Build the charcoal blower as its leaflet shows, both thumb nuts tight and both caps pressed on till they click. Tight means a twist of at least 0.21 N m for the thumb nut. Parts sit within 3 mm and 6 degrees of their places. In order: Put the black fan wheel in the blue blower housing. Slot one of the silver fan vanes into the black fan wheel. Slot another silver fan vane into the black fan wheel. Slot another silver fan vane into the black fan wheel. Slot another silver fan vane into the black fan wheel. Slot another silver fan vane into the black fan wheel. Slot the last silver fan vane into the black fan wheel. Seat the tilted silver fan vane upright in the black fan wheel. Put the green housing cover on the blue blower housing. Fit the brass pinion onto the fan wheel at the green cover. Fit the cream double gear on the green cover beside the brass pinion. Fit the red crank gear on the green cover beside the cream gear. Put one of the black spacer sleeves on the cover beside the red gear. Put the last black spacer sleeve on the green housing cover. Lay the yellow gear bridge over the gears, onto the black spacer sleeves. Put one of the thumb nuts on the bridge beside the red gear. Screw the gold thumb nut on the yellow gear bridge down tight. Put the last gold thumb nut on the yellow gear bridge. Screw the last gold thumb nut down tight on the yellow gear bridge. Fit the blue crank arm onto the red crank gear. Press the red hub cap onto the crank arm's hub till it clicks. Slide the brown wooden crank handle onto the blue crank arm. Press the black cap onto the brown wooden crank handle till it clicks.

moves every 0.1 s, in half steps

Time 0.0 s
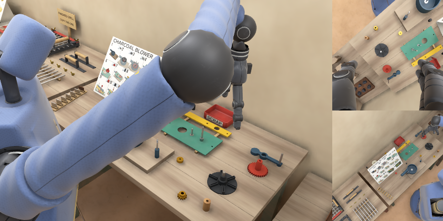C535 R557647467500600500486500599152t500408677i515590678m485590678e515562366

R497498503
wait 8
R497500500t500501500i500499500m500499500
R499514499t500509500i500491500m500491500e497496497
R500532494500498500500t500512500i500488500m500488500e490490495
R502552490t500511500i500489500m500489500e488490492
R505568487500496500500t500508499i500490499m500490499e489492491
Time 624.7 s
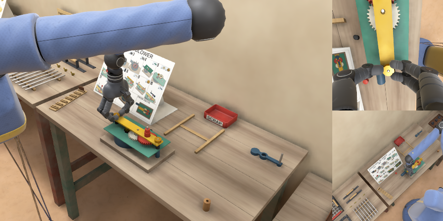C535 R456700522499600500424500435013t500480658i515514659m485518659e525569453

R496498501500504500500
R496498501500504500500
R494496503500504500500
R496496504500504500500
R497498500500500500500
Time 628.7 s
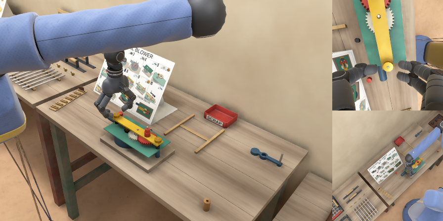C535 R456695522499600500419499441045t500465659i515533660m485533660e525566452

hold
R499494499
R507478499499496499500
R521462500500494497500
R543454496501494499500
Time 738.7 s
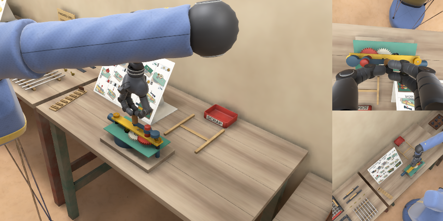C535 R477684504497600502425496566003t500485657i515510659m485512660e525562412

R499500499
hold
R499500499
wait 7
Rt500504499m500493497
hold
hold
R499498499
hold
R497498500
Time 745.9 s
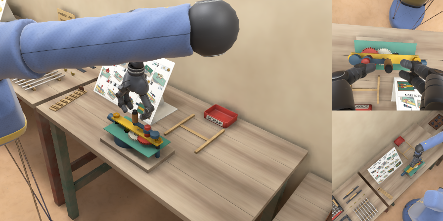C535 R477682504497600502425496566058t500459667i515540669m485540669e525561412

hold
R496498501t500498501
hold
Rt500499501
R497498500
hold
R497494500
R497488500
R497482500
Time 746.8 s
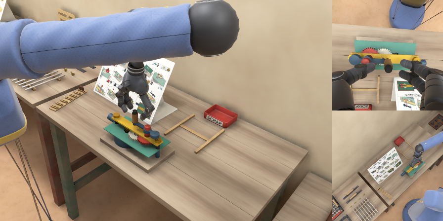C535 R477682504497600502425496566060t500458668i515540669m485540669e524560412

R496476501
R496472501
R497468500
R499468499e494484481
R499468499e494482481
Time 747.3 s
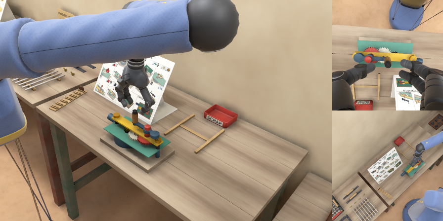C535 R477675504497600503425496566060t500458668i515540669m485540669e523557410

R499470499500500500500e495488483
R499472499e497490481
R499478499
R499482499
hold
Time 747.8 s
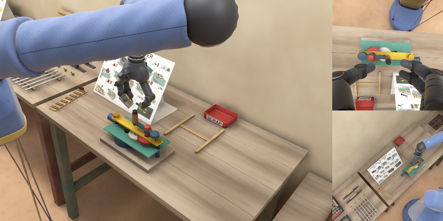C535 R478669504497600503425496566060t500458668i515540669m485540669e522553407

R499494501
hold
hold
hold
hold
R506490492t500494508i500504507m500504507
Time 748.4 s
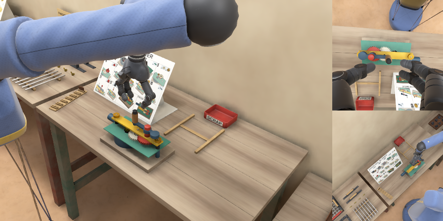C535 R478668504497600503425496566060t500458668i515540669m485540669e522553407

R516480482t500486509i500516509m500515509
R530470473t500483507i500515506m500514506e483474443
R540466464t500487502i500514503m500514503e478466434
R547462460e478484425
R552466456t500497500e481504423
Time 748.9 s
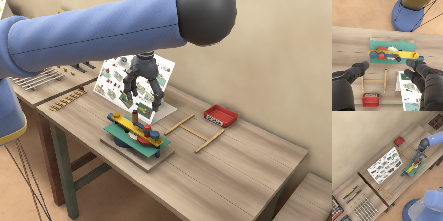C535 R487661496497600503425495566097t500439677i515559678m485558677e518548393

R554474456e482512427
R554476456e483514434
R554482459e484518438
R556484457e484520441
R557486453e481514444
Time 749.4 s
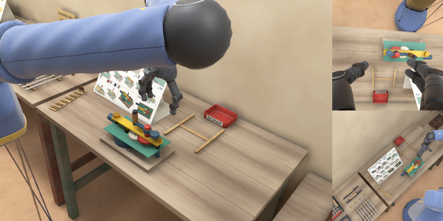C535 R502656484496600503425495566099t500438677i515560678m485560678e513552376

R559486452e477498445
R557486453e477498451
R556486454e481510452
R549486458e486518461
R544488462e489518467
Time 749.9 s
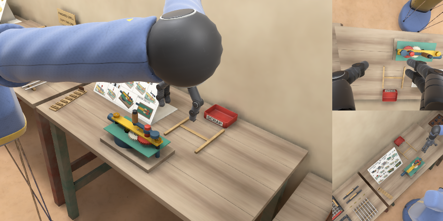C535 R518653472496600503425495566099t500438677i515560678m485560678e508553363

R532490473e491514476
R521492481e494510484
R508494490
hold
hold
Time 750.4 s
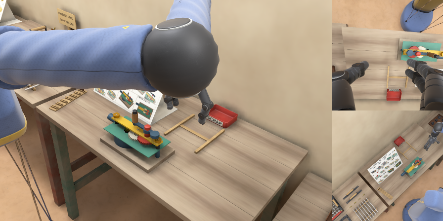C535 R524652467496600503425495566099t500438677i515560678m485560678e506555360

hold
hold
hold
hold
hold
